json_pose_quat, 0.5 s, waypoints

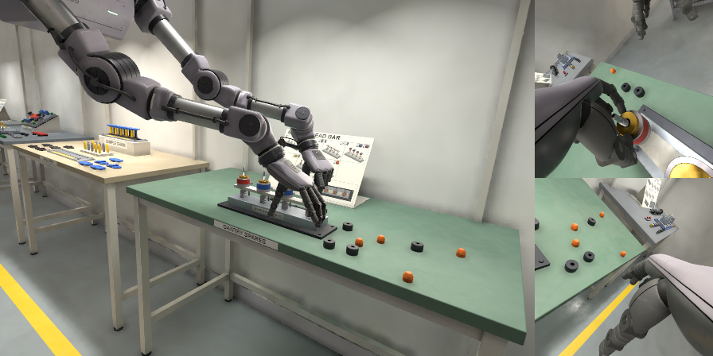R 623 9 983, 0 0 -100, 100 0 0, 96, tips 15 -12 123, 26 105 124, 5 106 125, -16 106 122, -40 102 103. L 627 251 972, 0 0 -100, -74 68 0, 20, tips 15 -21 109, 23 -68 110, 5 -44 63, -12 -42 56, -28 -40 51. Base. Camera 756 -685 1235, -28 93 -23, 95 30 5
{"right": {"position": [0.623, 0.009, 0.983], "rotation": [0.000, -0.707, -0.707, 0.000], "gripper": 0.096, "thumb": [0.015, -0.012, 0.123], "index": [0.026, 0.105, 0.124], "middle": [0.005, 0.106, 0.125], "ring": [-0.016, 0.106, 0.122], "little": [-0.040, 0.102, 0.103]}, "left": {"position": [0.627, 0.251, 0.972], "rotation": [0.001, -0.401, 0.916, -0.001], "gripper": 0.020, "thumb": [0.015, -0.021, 0.109], "index": [0.023, -0.068, 0.110], "middle": [0.005, -0.044, 0.063], "ring": [-0.012, -0.042, 0.056], "little": [-0.028, -0.040, 0.051]}, "base": [0.000, 0.000, 0.000]}

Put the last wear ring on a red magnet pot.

{"right": {"position": [0.623, 0.006, 0.986], "rotation": [0.000, -0.710, -0.704, 0.000]}, "left": {"position": [0.627, 0.249, 0.975], "rotation": [0.001, -0.402, 0.916, -0.002], "gripper": 0.030, "thumb": [0.016, -0.015, 0.109], "index": [0.024, -0.075, 0.110], "middle": [0.005, -0.043, 0.072], "ring": [-0.012, -0.041, 0.064], "little": [-0.027, -0.038, 0.058]}}
